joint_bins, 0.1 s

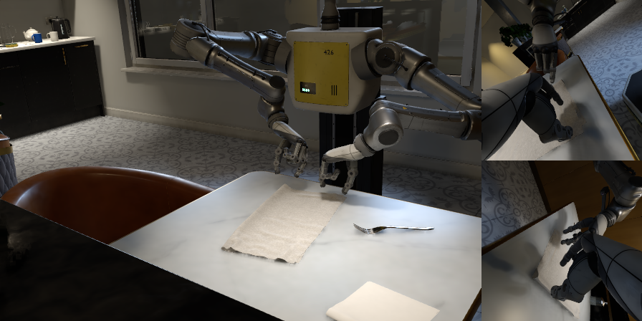R joints 100 32 -100 122 -151 42 -141, 483 98 63, 58 7 -81, -11 99 1, 28, tips 14 20 134, 16 82 136, 7 47 80, -11 43 71. L joints 14 66 -19 132 93 -60 -32, 463 241 39, 5 -17 -99, -18 97 -17, 31, tips 13 -18 134, 16 -83 136, 7 -47 80, -11 -44 71. Torso joints 601. Camera 1631 878 588, -72 -61 -33, -62 78 -6

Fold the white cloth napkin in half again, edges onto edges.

128 128 128 128 128 128 128 69 128 128 128 128 128 128 128 128 128 128 128 128 126 127 127 129 125 129 128 77 128 128 128 128 128 128 128 128 128 128 128 128 128
